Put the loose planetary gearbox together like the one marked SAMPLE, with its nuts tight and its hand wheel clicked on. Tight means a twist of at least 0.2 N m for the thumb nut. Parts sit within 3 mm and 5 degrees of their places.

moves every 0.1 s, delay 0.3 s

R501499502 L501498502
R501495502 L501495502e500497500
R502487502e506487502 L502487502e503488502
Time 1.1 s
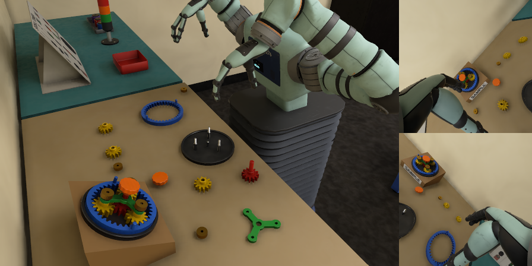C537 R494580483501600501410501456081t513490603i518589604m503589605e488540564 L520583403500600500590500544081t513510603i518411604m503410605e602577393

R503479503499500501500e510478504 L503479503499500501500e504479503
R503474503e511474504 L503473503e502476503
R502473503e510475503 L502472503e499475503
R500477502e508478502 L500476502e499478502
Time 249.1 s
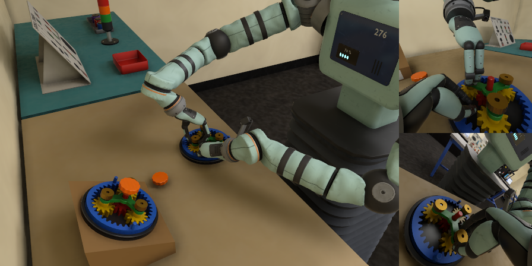C537 R498640434499600500598501480020t513522604i518556605m504555605e515591496 L507650431493572569600501509000t514471604i513452605m505463562e595618362

R500499500500551500500t503512497i500493498e517513540
R501499500499551500500t503513497i500492498m500497499 Lm500501500
R501499501499550501500t503515496m500497499
R501499501499549501500t504515496i499492498e516506526
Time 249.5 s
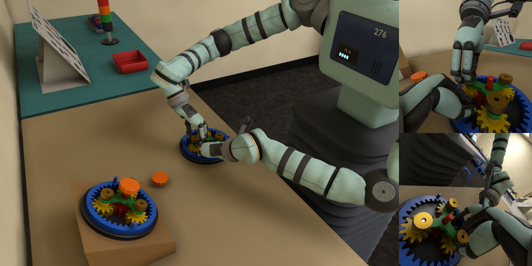C537 R497640434499600502560502420020t512522604i518555605m503554605e521596514 L507650431493573568600500509000t514470604i513452605m505463562e595618361

R502499500499548500500i499491498m500496499
R502499499499545500500e512512507 Lt491502500
R502499499499544500500i499490497
R501499499499545500500t504513497
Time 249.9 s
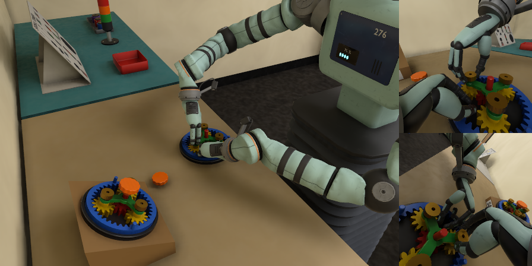C537 R497640434499600502497502400017t512525604i518555605m503553605e526598523 L507650431493573568600500509000t514470604i513452605m505464563e595618361

R501499499500540501500t502506499i500495499m500498499e510523483 Li499497501
R501499499500531501500t500501500i501500500m500500499 Lt490502500
R501499499500505500500t500499500i500501500m500501500
R501499499501470500500i500502500m500502500 Li499496501
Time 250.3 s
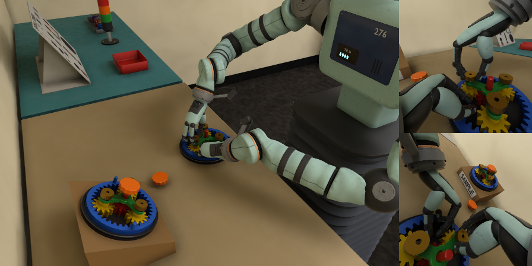C537 R497640435501600501434501425019t512524604i518556606m503554605e531604524 L507650431494573568600500509000t514470605i513452605m505464563e595618361

R500500500501451500500t501498500i499502500m500502500 Lm500499500
R499499501500448500500t501497500i500503500m500503500
R498499501499448499500t501493500i500507500m501508500e487481500
R498499500499447499500t501495500i500505500m501506500
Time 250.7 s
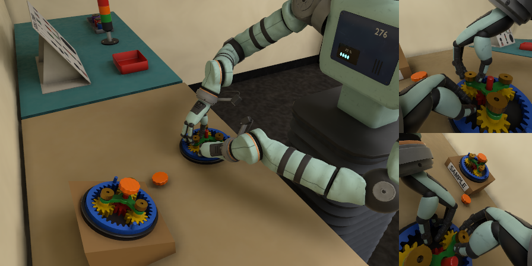C537 R498640434500600502439502421023t511522605i518557606m503556606e529602525 L507650431493573569600501509000t514469605i513452606m505464562e595618361

R499498500500445499500 Li499497500
R500498500500443499500t500502500i499498499m500499500
R500499499500441499500t500507500i500492499m500493500 Lm500501500
R500499499500440499500t500506500m500489500
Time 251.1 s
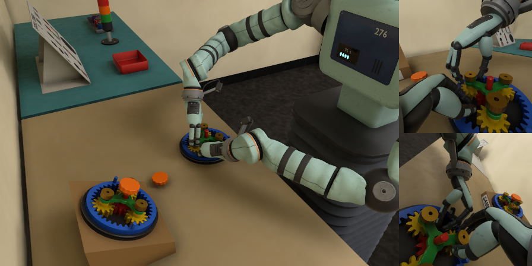C537 R497640434499600501504502400034t512517605i518563606m503563605e525596523 L507650431493573568600501509000t514469605i513452606m505463562e595618361

R501499500500441499500t500505500i500495500m500495500
R501498500501441500500t500500499i500496500m500495500 Lt490504500
R500498499501462500500t500503499i500499500m500499499 Lt490504499
R499498499501495500500t500509498i500497499m500497499
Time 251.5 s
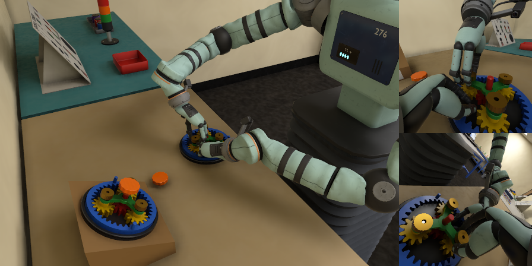C537 R498640434499600500586501449023t513521605i518556605m503555606e516591501 L507650431494573569600500509000t514469605i513451605m505464563e595618361

R500499501501523500500t501514497i499494498m500497498 Li499498501
R500499501500541500500t500512497
R500499501500549500500t501510498e512515541 Lm500499500
R500499501500551500500t502511497 Lt490502500
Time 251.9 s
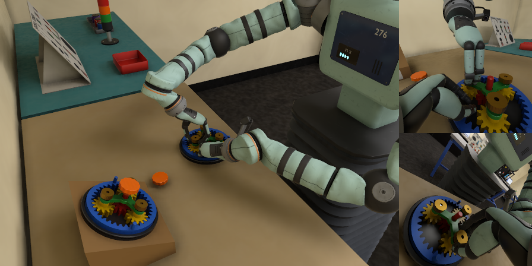C537 R498640434499600500598501480020t513521604i518555605m503553605e515590497 L507650431494572569600500509000t514470604i513452605m505464562e595618362

R500499501500551500500t503512497i500493498
R500499500499551501500m500497499 Lt490501500
R501499500499551501500t504511497i500493498
R501499500499549500500e514505525
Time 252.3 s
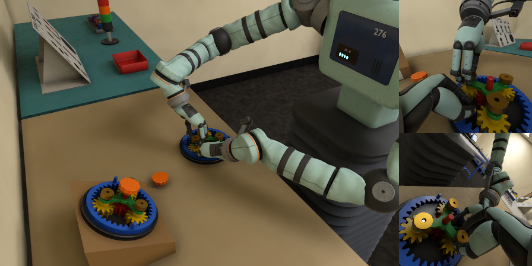C537 R498640434499600501567502426017t511523604i517554605m503553604e518594510 L507650431493573568600501509000t514471604i513452605m505463562e595618361

R501500500499547500500
R502500500499545500500
R502500500499544500500e512518499 Lm500501500
R501500499500545500500
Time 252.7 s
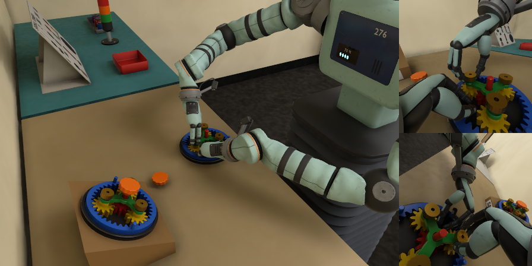C537 R497640434499600502497502400019t512523604i518555605m503553604e524595524 L507650431494573568600500509000t514470604i513452605m505463562e595618361

R501499499500541501500t502505499i499496499m500498499
R501499499500531501500t500499500i500501500m500501500 Lt492501500
R500499499500519501500t500497500i500503500m500503500 Lt492501500
R500499500500508501500t500497500i500503500m500503500
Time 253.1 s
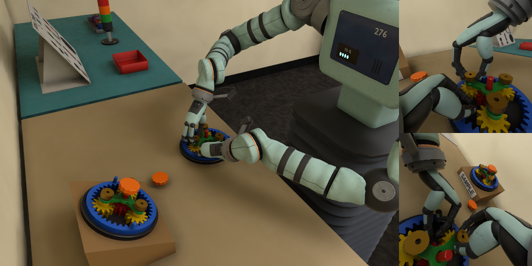C537 R497640435501600501429502430016t512525604i518554605m503552604e530604522 L507650431494573568600500509000t513470604i513452605m505464562e595617361

Rt500497500i500503500m500503500 Lt491501500
Rt500497500i500504500m500504500
Rt501495500i500504500m500506500 Lt491502499m500499500
Ri500504500
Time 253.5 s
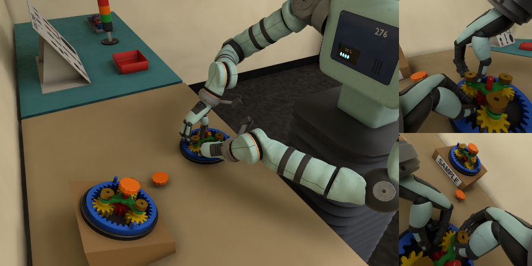C537 R497640435500600501414500448023t511521604i518557605m503555605e531607520 L507650431494573569600500509000t514469605i513451606m505464562e595618361

R499500500500489499500m501504500
R500500500500470499500
R500499501500458499500t500499501m501501501
R499499501500456500500e490478512 Lm500501500
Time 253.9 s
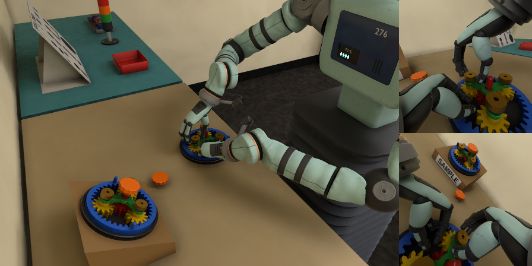C537 R497640435500600501416500446033t512516604i518562605m503562605e530606521 L507650431494573569600500509000t513470604i513452606m505463562e595618361

R498499501499457500500 Lt491502500
R498499500499458499500
R498498500499456499500e490491489
R499499500500453499500
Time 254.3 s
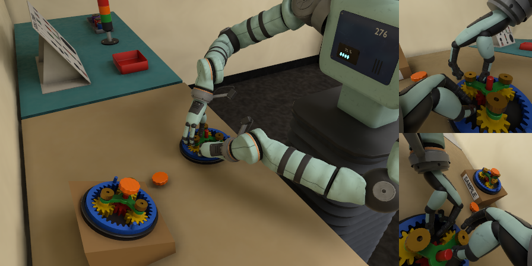C537 R498641434500600502461502408036t513515605i518563605m504563605e526596526 L507650431493573568600501509000t514470604i513452605m505463562e595618361

R499499500500450499500 Lt491502500
R500498499499449499500
R500497499499448499500t500506500i500495501m500494500
R500499499500448500500i500490501m500495500
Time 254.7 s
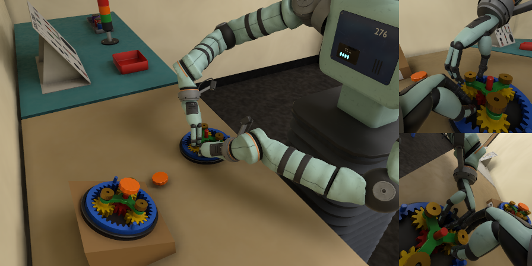C537 R497641434500600502529502404036t513515605i518563605m504563606e521593518 L507650431494573568600500509000t514470604i513452606m505464562e595618361

R500499499500448500500t500506500i500490500m500495500 Lm500499500
R500498500500448500500t500506500m500494500
R499498500501465500500t500502499m500499500
R499499500501495500500t500507498i499494498m500499499
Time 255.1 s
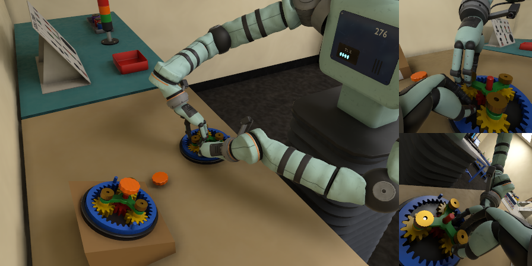C537 R498640434500600500588500452025t513520605i518557606m504558605e515590500 L507650431494573569600500509000t514470604i513452606m505464562e595618361

R500499501501522500500t500511497i499490497m500499499 Lt491502500i499498500
R500499502501541500500t501514496i499488496m500497498
R500499501500550500500m500498499
R500499500500552501500t504514496m500497499
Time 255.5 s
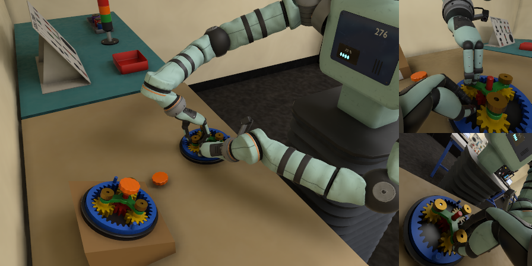C537 R498640434500600500598500481021t512522605i518555606m504555605e514589496 L507650431494572569600500509000t514469604i513451606m505463562e595618361

R500499500500552500500m500498500 Lm500501500
R500499500499552500500e516507539
R500499500499551501500
R501499500499548500500 Li499499501
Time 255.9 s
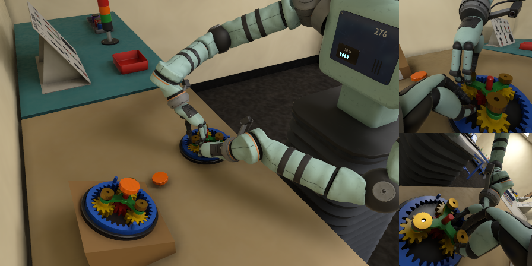C537 R498640434499600502567502426019t510522604i518554605m504554604e518592510 L507650431494573568600500509000t514469604i513451605m505463562e595618361

R501499500499546500500e511505517
R502499500499544500500t505514496i499489497
R502499500499543500500
R502499499500544501500e510523491 Li499498500
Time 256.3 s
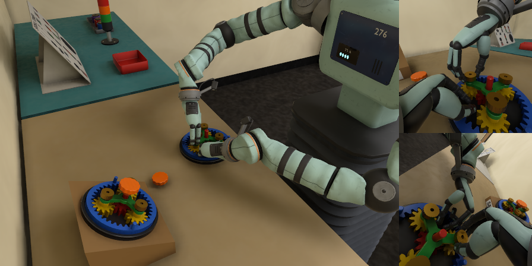C537 R497640434500600502488502401019t510523604i518554605m503553605e524594525 L507650431494573569600500509000t514469605i513452606m505464563e595617361

R502499499500540501500t503507499i500494499m500499500
R501499499500532501500t500499500i500499500
R501499499500509500500i500500499m500501500 Lt491502500
R501499499501478500500t501498500i500501500m500501500
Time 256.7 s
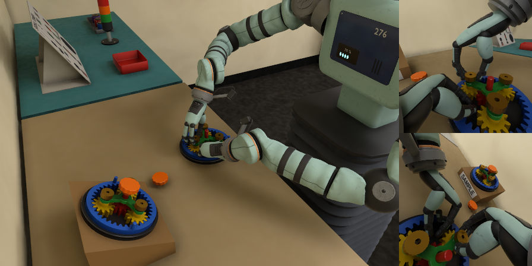C537 R497640435501600501430501429019t510523604i518555606m503554605e528602523 L507650431494573568600500509000t514470605i513452606m505464562e595617361

R501500500501460500500t501498500i500502500m500502500
R500499501500456500500t501497500i500503500m500502500
R499499501499457499500t501495500i500507499m500507499
R498498500499458499500t502496500m500507499e490486497
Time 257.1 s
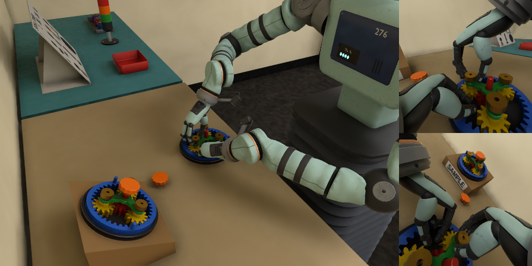C537 R497640434501600501427501431023t510521604i518556606m503556605e528601523 L507650431494573569600500509000t514469605i513452605m505464562e595617361

R499498500499457499500i500504500m500505500
R499499500500453499500 Lt491503500
R499500500500450500500
R500500499499449499500
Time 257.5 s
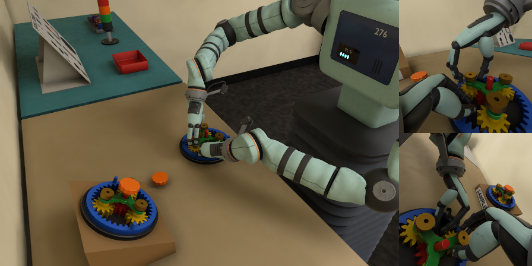C537 R498640434500600501493501400034t512516604i518563605m503563605e523592524 L507650431494573569600500509000t514469605i513451605m505464562e595618361

R500499499500448499500t501506500i500494500m500495500
R501498499500448500500t501511501i500489500m501492501
R500498499500448500500t501503500i500498499m501500500 Lt491503500
R500499500501448500500t500506499i500497499m500499500
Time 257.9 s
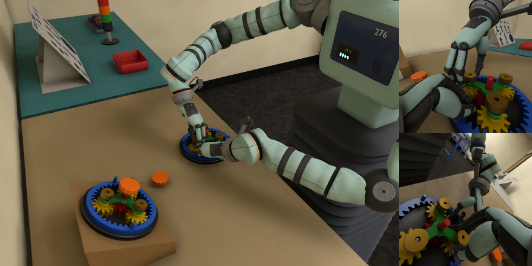C537 R498640434500600500562500422034t512516604i518563606m503561605e517590510 L507650431494573569600500509000t514469605i513452605m505464562e595618361

R500499500501464500500t500510497i500496498m500499499
R499499499501495500500t500512497i500494499m500497499 Lt491504499
R500500500501522500500t500513497i499492499m500495499
R501500502501540500500t499510498i499493499
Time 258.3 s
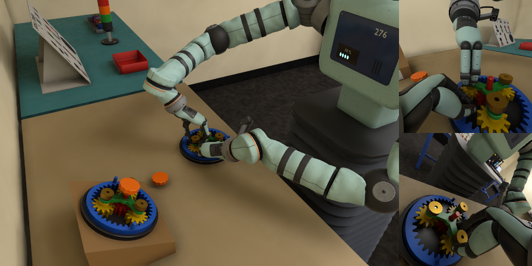C537 R498640434500600499599500486024t514521605i518557605m503558605e513587493 L507650431494573569600500509000t514469605i513452605m505464562e595618361

R501499501500549500500t500508498i499495499m500499500 Lm500499500
R501499500500552500500t502510497i500494498m500499500 Lt491502500
R501499500500552500500t503512497i500493498 Li499497501
R500499500499552500500m500498499 Lt491501501
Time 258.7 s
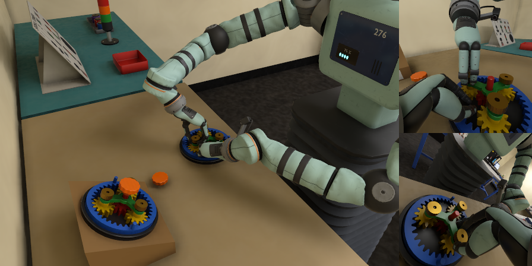C537 R498640434500600501591501458020t512523604i518556605m503554604e514589501 L507650431494573568600500509000t514471604i513453605m505464562e595618361

R500499500499551500500t504513497e514502532 Lt491501500
R500499500500548500500 Li499497501
R500499499500546501500
R501499499499543501500e509510509
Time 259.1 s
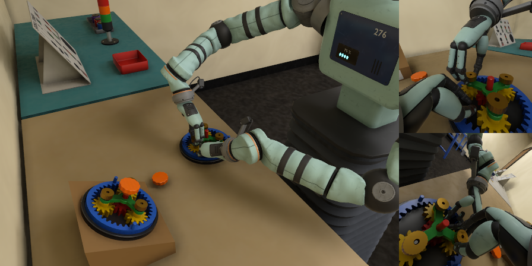C537 R497640434500600502533502406019t512523604i518555605m503554604e520590519 L507650431493573568600501509000t514470604i513452605m505463562e595618361

R501499500499543500500 Lt491501500
R501499499500545500500 Lm500501500
R501499499500540501500t502506499i499496499m500499500 Li499496501
R500499499500532501500t500499500i500499500m500499500
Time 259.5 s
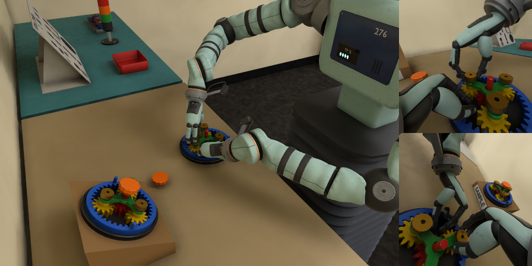C537 R497640435500600501464501407019t512523604i518555605m503554604e524592527 L507650431493573568600501509000t514470604i513452605m505463562e595618361

R500499499501520501500i500501500m500501500
R500499499501509501500t501498500i500502500m500502500
Rt501498500i500502500m500502500
Rt501498500i500503500m500503500
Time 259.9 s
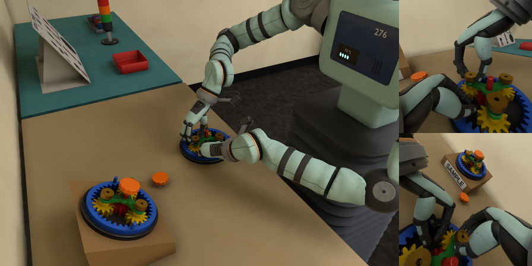C537 R497640435501600500416501445021t511522604i518556605m503555605e527601521 L507650431494573568600500509000t514469605i513452606m505464563e595618361

Rt501495500i500505500m500506500
hold
Ri500503500
R500500501500498500500 Lm499500500
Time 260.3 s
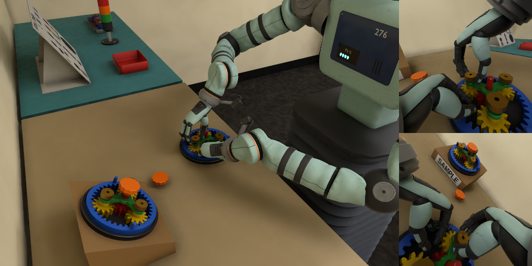C537 R497640435500600501414501449027t512519604i518559605m503558605e527602521 L507650431493573568600500509000t514469605i513452606m505464563e595618361

R500500501500481499500m500501501 Li499496500
R501500500500462499500 Lt492502500i499497500
R500500501500456500500
R499499502499457500500e494479509
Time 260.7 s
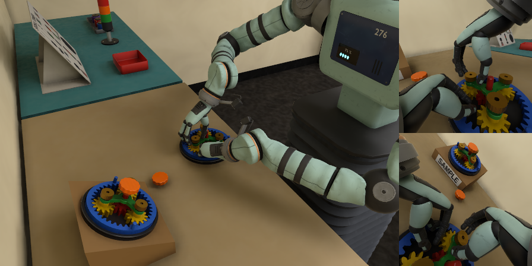C537 R498640435501600501417501444034t512516604i518563605m503562605e526600523 L507650431494573568600500509000t513469605i513451606m505464563e595618361

R499498501499459499500t500499500 L501509501t492503500
R499498501499459499500
R498499500499457499500e491496488
R498499500499453499500 Lt491503500i498499501
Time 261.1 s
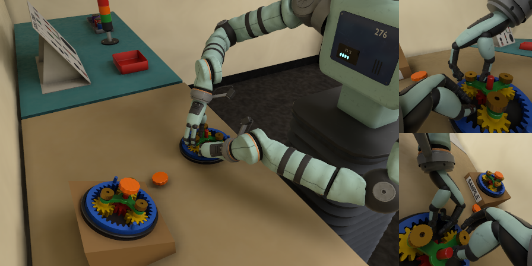C537 R498641434500600502460502409035t513516604i518563605m503563606e524592527 L507650431494573568600500509000t513469605i513451605m504464563e595618361

R499498500499450499500
R499497499500448499500t500502500i500498500m500497500
R500498499500447500500t500508500i500492500m500491500 L501509501t492503499i499498500
R501499499500447500500t500511500i500490500m500494500
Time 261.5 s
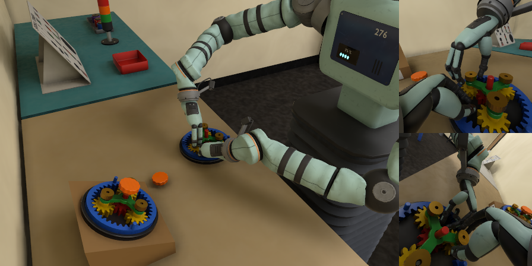C537 R498641434500600501525501403035t513515604i518563605m503563606e520589521 L507650431494573569600500509000t513469605i513451605m504464563e595618361

R501499500500446500500t500505500i500495500m500494500
R500499500500450500500t500500499i500499500m500499500 Lt492502500
R500499499501476500500t500505498i499497499m501498499
R500499499501507500500t500510497i499493498m501497498
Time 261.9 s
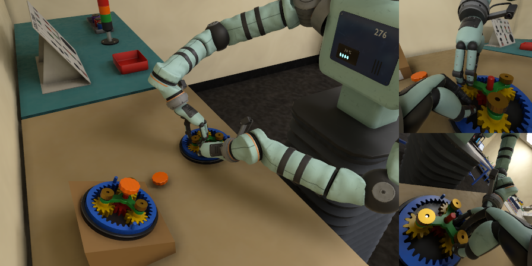C537 R498640434499600499591500459022t513521605i518556606m503556606e514587499 L507650431493573568600501509000t513471604i513452605m504464563e595618361

R501499500501531500500t500513497i499491497m500496498
R500499501501546500500t500509498i500495498m500499499
R500499501500552500500t501507499i500497499 Lt492501500i498497501
R500499500499554500500t503509498i500496499
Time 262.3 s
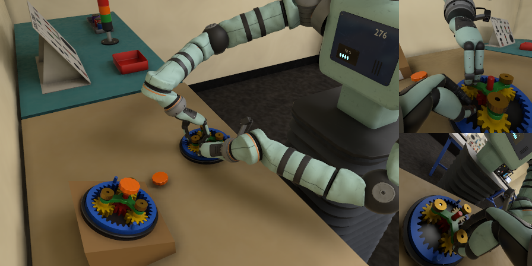C537 R498641434499600500597500476020t513522604i518555605m504553604e513587498 L507650431493572569600501509000t513470604i513452605m504464563e595618361

R500499500499554500500t503510498i500495499m500498500
R500499500499553500500t504512498i500494499
R500499500499550500500t503513497i499493498
R501499500499546500500m500497499
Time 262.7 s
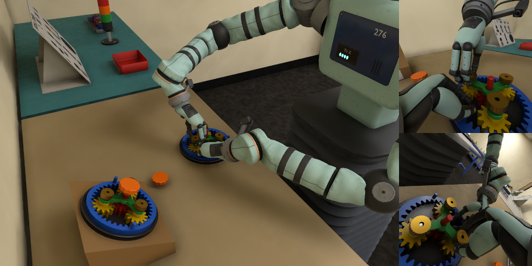C537 R497641434499600502551502414020t511522604i518555605m504554604e518589517 L507650431493573568600500509000t513470604i513452605m504464563e595618361

R501499499499543500500t503512497i499492498e508505511
R501500499500541500500t504512497
R501500499500542500500
R501500499500543501500t504510497i500494498m500498499
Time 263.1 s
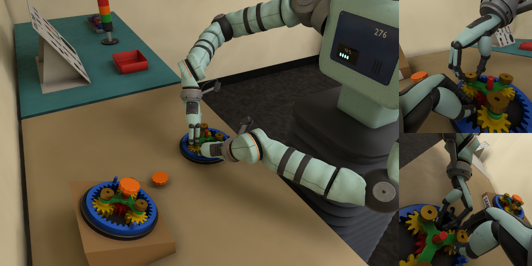C537 R497640434500600502488502401019t511523604i518555605m503554605e521587526 L507650431493573568600501509000t513470604i513452605m504464563e595618361

R500499499500537501500t501504499i500498499m500499499
R500499499500526501500t500499500i500501500m500501500
R501499499500497500500t500499500i500501500 L501509501
R501499499500468500500t501498500i500502500m500502500
